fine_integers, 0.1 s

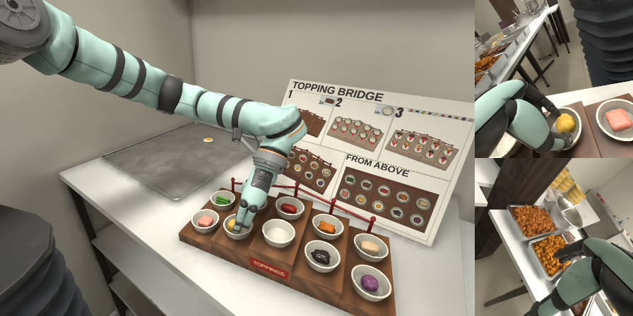R 390 -210 284, -1 0 -100, 100 0 -1, 81, tips 13 -10 103, 18 89 104, 3 89 105. L 351 314 68, -34 -5 -94, -15 99 0, 17, tips 12 -17 104, 12 -58 106, 6 -37 60. Base. Camera 448 -19 394, -25 84 -48, 96 29 1
38975,-21016,28384,-22193,-22194,65,8060,1260,-1026,10332,1784,8899,10428,338,8948,10526,35085,31383,6757,2124,-27812,362,1746,1153,-1743,10382,1250,-5842,10557,570,-3656,6038,0,0,0

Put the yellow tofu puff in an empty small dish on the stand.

38968,-20984,28396,-22200,-22202,67,8060,1260,-1027,10333,1784,8899,10428,338,8948,10526,35021,31404,6617,2126,-27849,372,1981,1353,-1743,10482,1250,-5942,10557,470,-3656,6238,-3,0,0
